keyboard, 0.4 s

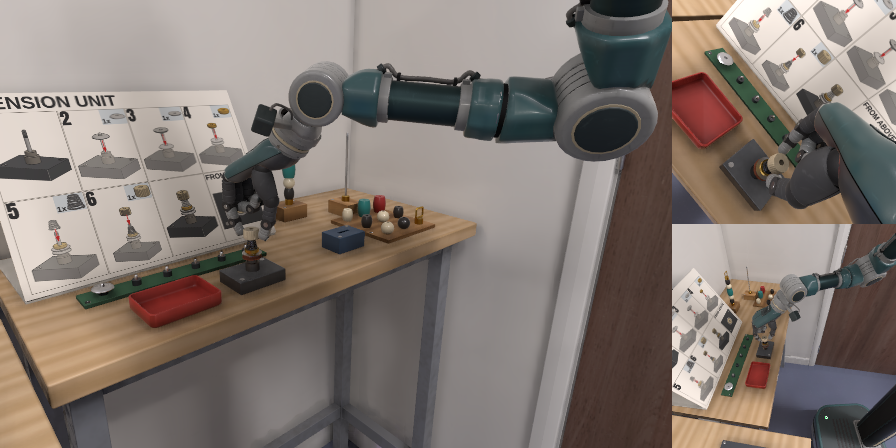R -119 220 633, 0 100 1, -90 -1 44, 14, tips 15 26 124, 15 67 126, 6 43 75, -10 41 66, -22 39 59. Base. Camera 1154, 1 31 95, 100 -2 0

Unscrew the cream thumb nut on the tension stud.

> x14 thumb 1 15 -4 index 2 -15 -3 middle 0 0 -3 ring 0 0 -3 little 1 1 -2
